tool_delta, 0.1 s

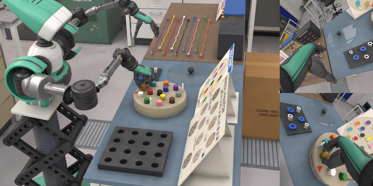R -33 969 1674, -1 100 0, 92 1 40, 18, tips 15 30 124, 24 62 125, 6 65 125, -10 43 56, -22 42 51. L -10 858 2028, 0 100 0, -100 0 7, 96, tips 15 12 123, 21 -106 124, 4 -106 125, -13 -107 122, -28 -104 102. Base. Camera 1039, -3 52 86, 100 5 0

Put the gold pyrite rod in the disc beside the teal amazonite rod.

R500499506500500500502t500498500i500501500m500501500r500500500l501500499 L500500500 B500500500
